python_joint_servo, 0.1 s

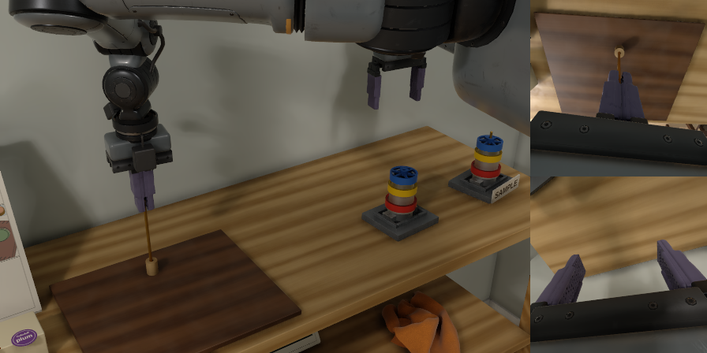R joints 36 -5 -3 68 -10 -105 15, 618 -170 990, 0 0 -100, 0 100 0, 94. L joints 94 62 -120 95 -64 0 -58, 456 421 975, 0 0 -100, -1 -100 0, 4. Torso joints 707. Base. Camera -509 631 1549, 80 -35 -48, -41 -91 -1
right.servo_j([0.635, -0.093, -0.046, 1.192, -0.181, -1.835, 0.267])
right.gripper.move(0.094)
left.servo_j([1.645, 1.075, -2.093, 1.655, -1.112, -0.006, -1.015])
left.gripper.move(0.004)
torso.move(0.707)
base.move(0.000, 0.000, 0.000)

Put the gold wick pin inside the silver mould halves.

left.servo_j([1.682, 1.091, -2.076, 1.680, -1.165, 0.005, -1.007])
left.gripper.move(0.000)
